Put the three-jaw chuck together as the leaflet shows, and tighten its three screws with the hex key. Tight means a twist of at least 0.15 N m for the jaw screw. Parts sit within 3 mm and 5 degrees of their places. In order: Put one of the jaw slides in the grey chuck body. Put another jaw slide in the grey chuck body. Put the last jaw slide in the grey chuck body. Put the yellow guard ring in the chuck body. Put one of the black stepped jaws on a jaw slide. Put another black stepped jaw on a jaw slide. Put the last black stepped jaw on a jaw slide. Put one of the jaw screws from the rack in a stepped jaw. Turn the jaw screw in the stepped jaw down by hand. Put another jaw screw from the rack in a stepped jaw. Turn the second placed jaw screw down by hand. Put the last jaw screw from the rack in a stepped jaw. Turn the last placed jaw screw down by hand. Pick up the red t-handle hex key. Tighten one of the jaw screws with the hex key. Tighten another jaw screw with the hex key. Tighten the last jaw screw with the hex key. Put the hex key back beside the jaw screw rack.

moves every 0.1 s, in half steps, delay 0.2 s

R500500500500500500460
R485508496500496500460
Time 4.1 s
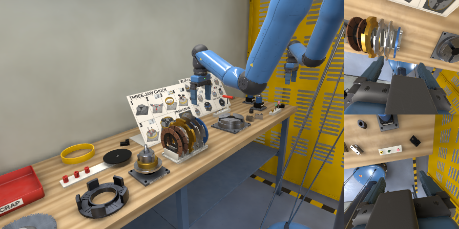C519 R693581605500600500573500568094e676533528 L531574505500600500574500568094e569540438

R464520488500492500460
R441532477500486500500
R421538468500480500461
R408544461500478500500
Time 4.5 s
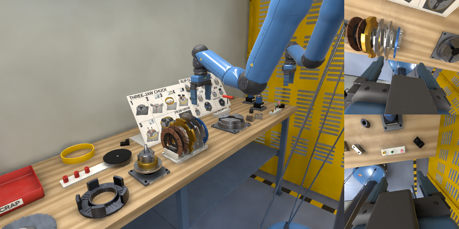C519 R688584604500600500570500571076e675534526 L531574505500600500574500568094e569540438

R404548462500476500500
R405550464500476500500
R405552466500478502500
R405550468500478502500
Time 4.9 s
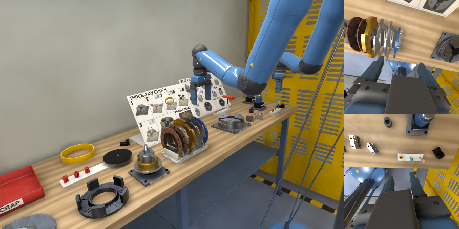C519 R667594596501600500557500582044e667539517 L531574505500600500574500568094e569540438

R403546470500478502500
R412542473500480500500
R424542472500482500500
R447540479500486502500
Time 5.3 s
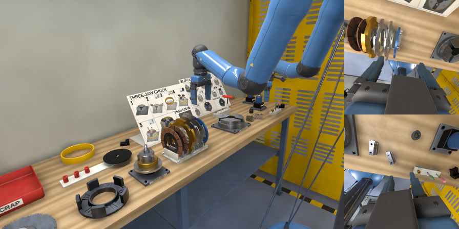C519 R644606588501600500541500591044e660542510 L531574505500600500574500568094e569540438

R472536489
R490524497500498502500
R498510500
hold
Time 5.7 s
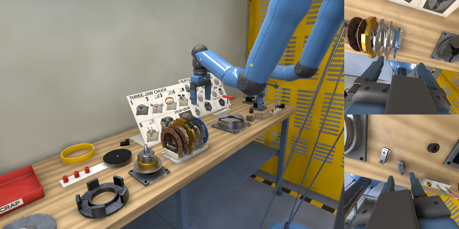C519 R636614585500600500535500594044e658542509 L531574505500600500574500568094e569540438

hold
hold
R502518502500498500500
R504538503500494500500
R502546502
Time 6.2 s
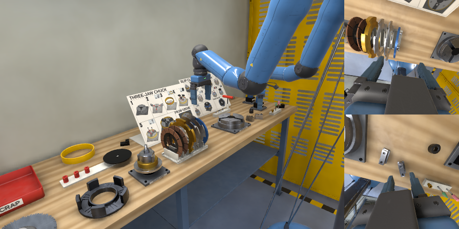C519 R636614585500600500534500594044e658542509 L531574505500600500574500568094e569540438

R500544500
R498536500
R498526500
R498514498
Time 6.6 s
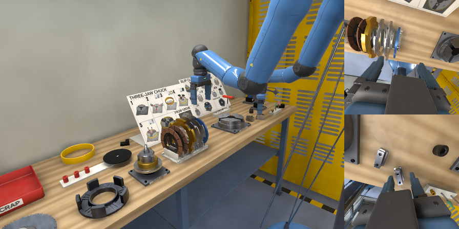C519 R637624585500600500532500595044e657541512 L531574505500600500574500568094e569540438

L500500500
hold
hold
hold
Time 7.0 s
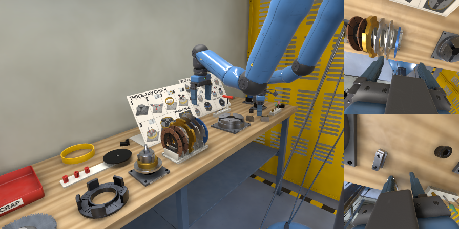C519 R636626586500600500532500595044e656540514 L531574504500600500574500568094e569540438

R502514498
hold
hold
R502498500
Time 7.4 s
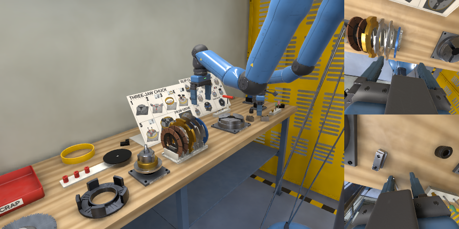C519 R636626586500600499532501595044e656540514 L531574504500600500574500568094e569540438

R502480500
R502460502
R502454498
R500460498
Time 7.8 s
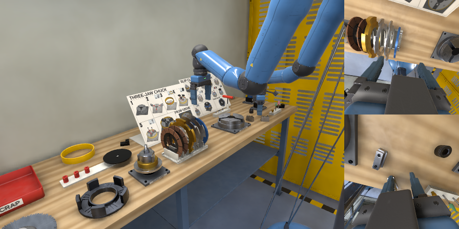C519 R636624586500600499532501595044e657541513 L531574505500600500574500568094e569540438

R500472498
R500486498
hold
hold
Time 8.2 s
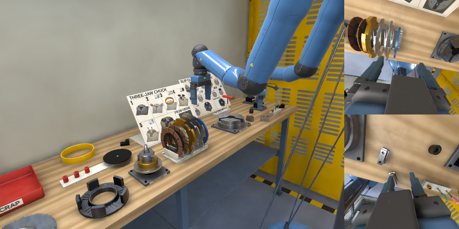C519 R637616585500600500532500595044e658542510 L531574504500600500574500568094e569540438

hold
hold
hold
R509502479500496500500
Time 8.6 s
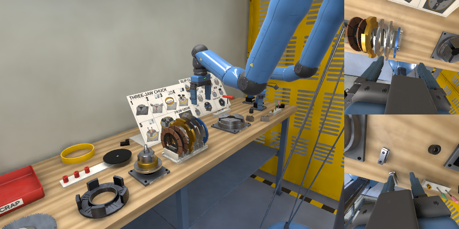C519 R636615586500600500532500595044e658542510 L531574505500600500574500568094e569540438

R517508458500494500500
R522512449500492500500
R522516453500492500500
R516532470
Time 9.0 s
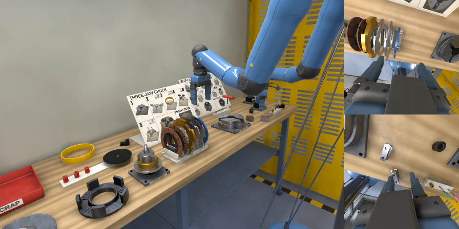C519 R638616581500600500530500595044e659544505 L531574505500600500574500568094e569540438

R507546489
R502544498
R500534500
R500518498
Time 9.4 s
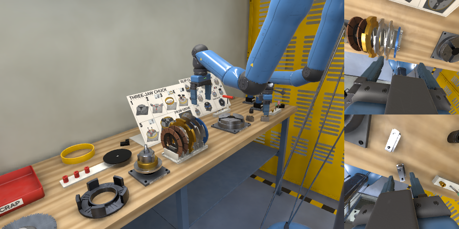C519 R642623574500600500526500596044e661545499 L531574504500600500574500568094e569540438

hold
hold
hold
hold
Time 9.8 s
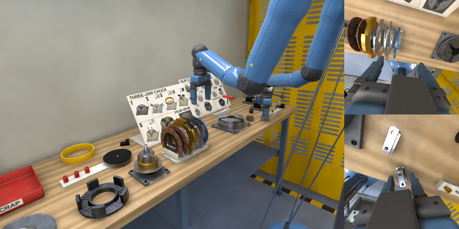C519 R642628574500600500526500596044e661545500 L531574505500600500574500568094e569540438

hold
R500500502500500500460
R500500500500500500460
R500500500500500500460
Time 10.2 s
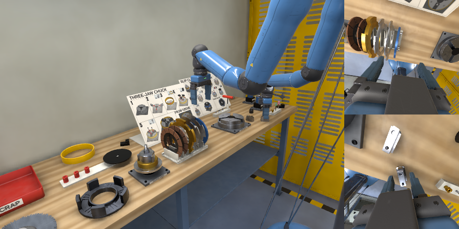C519 R642627574500600500526500596044e661545500 L531574505500600500574500568094e569540438

hold
hold
R502500500500500500467
hold
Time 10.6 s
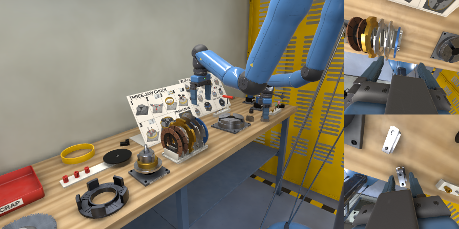C519 R642628574500600500526500596033e661545500 L531574505500600500574500568094e569540438

R500500500
hold
hold
R500474500
R496450497500502500500
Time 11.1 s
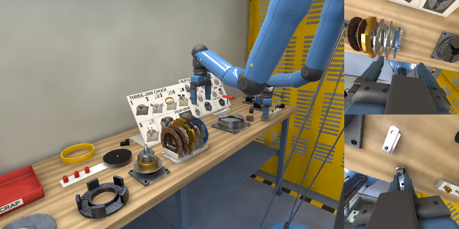C519 R642628574500600500526500596016e661545500 L531574505500600500574500568094e569540438

R476436485500512500500
R450432470500522500500
R428436457500526500500
R415442450500530500500
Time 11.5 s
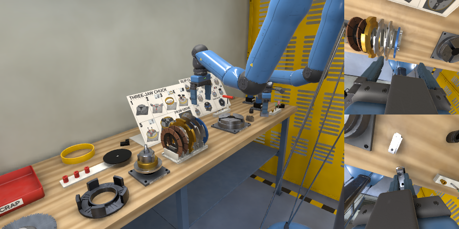C519 R638617572500600500532500595016e661546497 L531574505500600500574500568094e569540438

R410450445500532500500
R408456445500532500500
R407462448498532500500
R407468452498532502500
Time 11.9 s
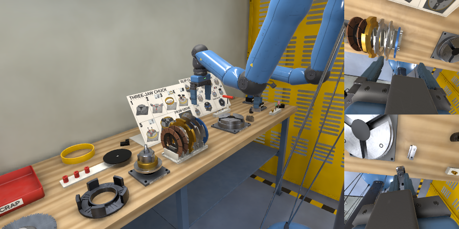C519 R620605560501600501553499585016e660546491 L531574505500600500574500568094e569540438

R415470454500528502500
R430476459500522500500
R452494472498516502500
R474510485498510502500
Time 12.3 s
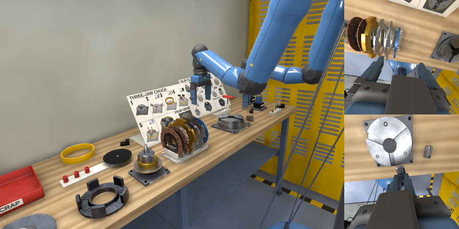C519 R601598550501600501571499571016e656546491 L531574505500600500574500568094e569540438

R491512493
hold
hold
hold
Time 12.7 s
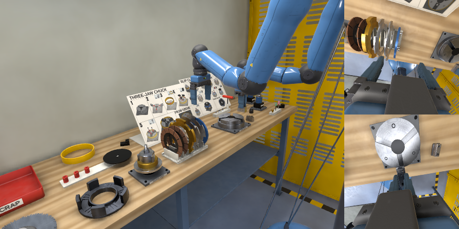C519 R595599547500600500575500566016e653546492 L531574505500600500574500568094e569540438

hold
R514506484
R528518470
R527532472
R518542482500502500500
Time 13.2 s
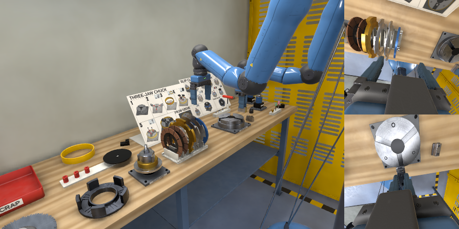C519 R597600546500600500575500566016e655546491 L531574505500600500574500568094e569540438

R507548491
R500550500
R498544502
R498534500
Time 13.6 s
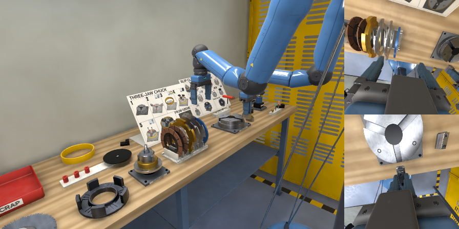C519 R601611541500600500575500566016e659547487 L531574504500600500574500568094e569540438

R494520503
R491508509
R488500516
R483500522
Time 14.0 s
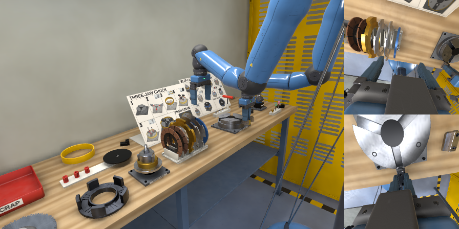C519 R600618542500600500575500566016e658547488 L531574505500600500574500568094e569540438

R476502529
R476502529
R477504527
R481504525
